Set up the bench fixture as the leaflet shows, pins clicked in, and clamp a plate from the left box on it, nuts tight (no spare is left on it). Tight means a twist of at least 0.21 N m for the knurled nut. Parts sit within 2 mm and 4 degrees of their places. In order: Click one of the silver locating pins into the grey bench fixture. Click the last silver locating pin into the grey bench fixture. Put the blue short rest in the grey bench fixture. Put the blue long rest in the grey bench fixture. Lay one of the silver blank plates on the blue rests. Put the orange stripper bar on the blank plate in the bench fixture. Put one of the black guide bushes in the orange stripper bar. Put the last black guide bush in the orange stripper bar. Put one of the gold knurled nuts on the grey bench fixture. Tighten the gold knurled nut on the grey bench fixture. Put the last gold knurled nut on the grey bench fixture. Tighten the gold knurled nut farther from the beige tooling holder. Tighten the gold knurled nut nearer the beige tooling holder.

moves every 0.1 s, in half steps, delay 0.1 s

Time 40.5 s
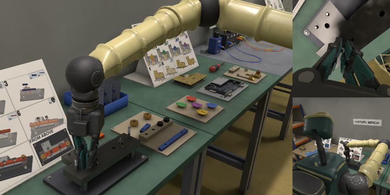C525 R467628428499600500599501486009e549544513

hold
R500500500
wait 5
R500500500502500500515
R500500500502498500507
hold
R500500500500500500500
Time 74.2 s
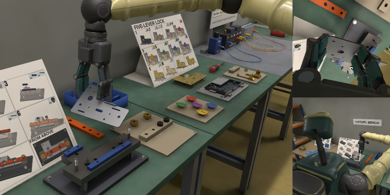C525 R465601473494599488591500458063e574538536

R493512465489466504500
R495510464487464505500
R495510464486464503500
R496512466488466502500
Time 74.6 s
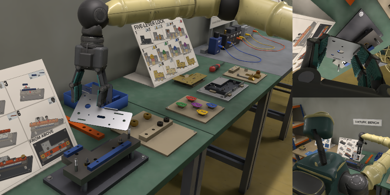C525 R464604465497597477599500485063e571544535

R494512467488466500500
R496514466488466500500
R494514467488466500500
R494512467487466498500e476536480
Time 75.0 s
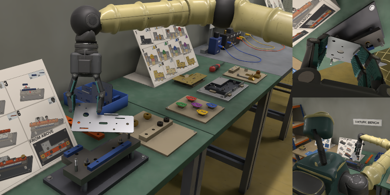C525 R462607458503595469599500511063e567550532

R495514464487466496500
R496516466489466496500
R494514467489466496500
R496514466489466496500
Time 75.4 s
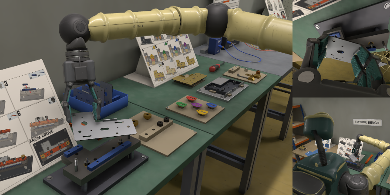C525 R461610451515592463593500536063e560557526

R496516468489464496500
R494518471491464494500
R496518468491466494500
R496520468491466494500
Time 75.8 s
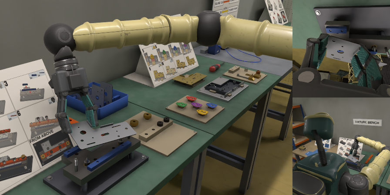C525 R460614444529588462580500560063e552562517

R495522474492466491500
R495524476492468491500
R499526484495476493500
R501522494497484496500
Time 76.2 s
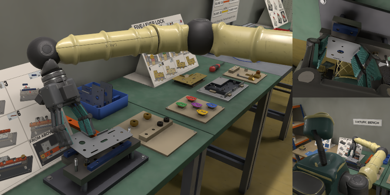C525 R459620439542584465564500577063e545567508

R500510500
hold
hold
hold
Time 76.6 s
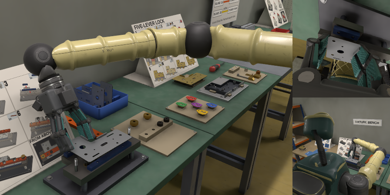C525 R459621439543583466561501579063e544567506

hold
R502500502
hold
R500500502
hold
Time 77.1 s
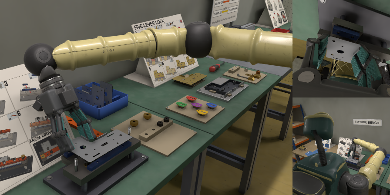C525 R459621439543583466561501579063e545568507

R500500500502498498500
hold
R500500498500500498500
R502504500497500496500
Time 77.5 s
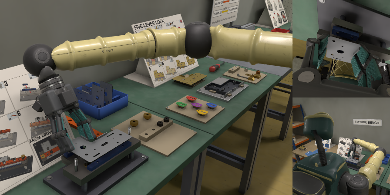C525 R459622439544583467561500579063e544568506

R502508500497500494500
R500510500499500494500
R500510498
R500508498
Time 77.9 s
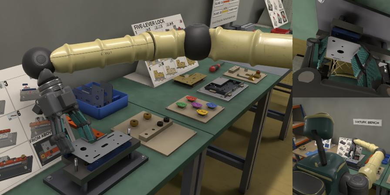C525 R459624439547581465561499579063e543569505

R500508500
R500508502
R500508500
R500506500
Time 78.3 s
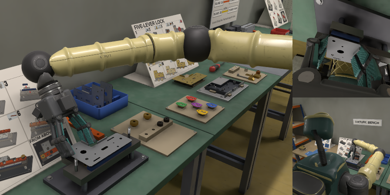C525 R460626439547581465561499579063e543571504

R500506500
hold
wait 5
R502504500502500500514
R502498500502500500510
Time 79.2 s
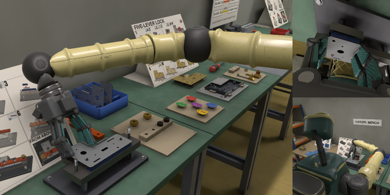C525 R460626439546581465561499580063e544570505

R500488500
R500472500
R503456507
R508448519503500504500
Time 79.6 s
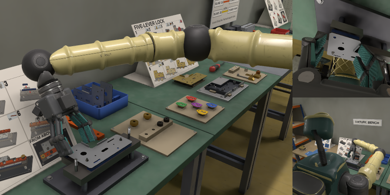C525 R460622439547582466561499580073e544568506

R513456546508500509500
R518470574511500514475
R518488592512500518500
R511500600514500518500
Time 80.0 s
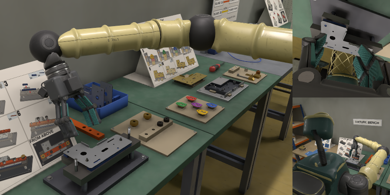C525 R463614451539587471561499579059e552560517

R503510601514500518500
R493514599514500518500
R487518600514500520500
R478520598514500520500
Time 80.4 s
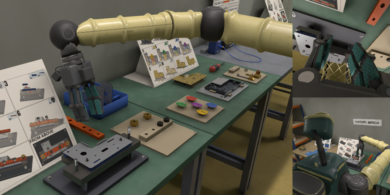C525 R463616474527594480561499579048e561557527

R469524594514500518500
R462528589516500519500
R453538582516500519500
R449544575514500520500
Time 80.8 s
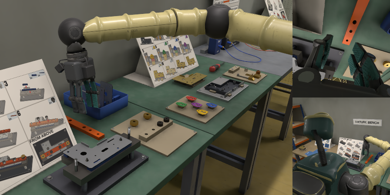C525 R456622494513599490561500579048e564557529

R454556558514500520500e495528497
R464562537514500518500
R479552516509500513500
R493536503505500507500
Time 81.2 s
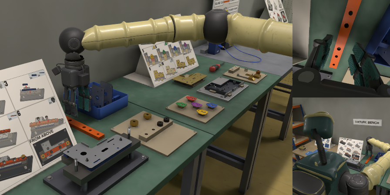C525 R447634506501600499561500579048e563563529

R498518498
hold
hold
hold
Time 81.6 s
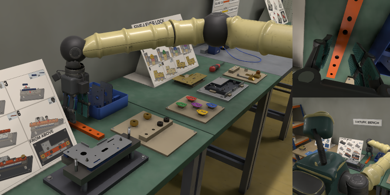C525 R446637506499600501561500579048e564564529

R502508498500500500494
R502516498
R500524498
R500528498
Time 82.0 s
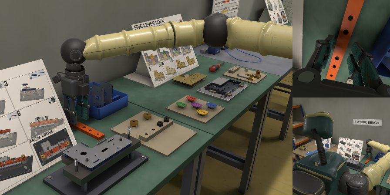C525 R447640506499600501561500579042e563565529

R502526498
R500518500
R500508500
hold
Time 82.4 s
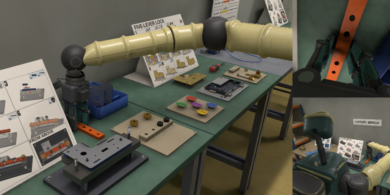C525 R447645506499600501561500579042e563567528

R500500498500502500496
hold
hold
R500498500500500500462
